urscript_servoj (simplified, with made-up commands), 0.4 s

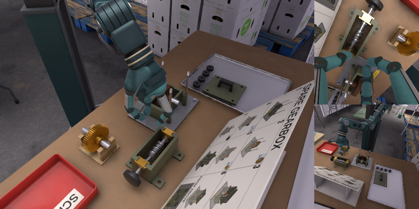R joints 85 32 78 23 -79 144, 169 -517 160, -2 1 -100, -69 72 2, 26, tips 0 -42 152, 9 5 153, -9 5 153. Torso joints 729. Base. Camera 120 -893 571, 14 69 -70, 98 -19 1
servoj([1.4770, 0.5660, 1.3613, 0.4042, -1.3757, 2.5069])
rq_move(210)
set_thumb([0.000, -0.042, 0.152])
set_index([0.009, 0.005, 0.153])
set_middle([-0.009, 0.005, 0.153])
set_torso([0.729])
set_base([0.000, 0.000, 0.0000])

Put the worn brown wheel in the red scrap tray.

servoj([1.4040, 0.4195, 1.7202, 0.3661, -1.5321, 2.6476])
set_thumb([0.000, -0.042, 0.153])
set_middle([-0.010, 0.006, 0.153])
set_base([0.000, 0.000, -0.0003])
